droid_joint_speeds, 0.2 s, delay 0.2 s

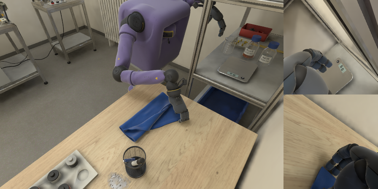R joints 40 51 -23 96 32 -83 45, 564 -452 916, -2 0 -100, 88 -47 -1, 38, tips 17 14 105, 26 67 107, 7 67 107. L joints 121 6 -83 94 77 -96 87, 469 -46 1176, 0 0 -100, -100 0 0, 83, tips 17 11 104, 26 -92 107, 7 -92 107. Torso joints 325. Camera 771 -931 1553, -49 52 -70, 74 67 -3

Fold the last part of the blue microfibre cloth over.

[0.00, 0.00, 0.00, 0.00, 0.00, 0.00, 0.00, 0.62, 0.000, 0.023, -0.001, 0.000, -0.026, 0.000, 0.000, -0.025, -0.001, 0.00, 0.00, 0.00, 0.00, 0.00, 0.00, 0.00, 0.00, 0.000, 0.000, 0.000, 0.000, 0.000, 0.000, 0.000, 0.000, 0.000, -0.001]
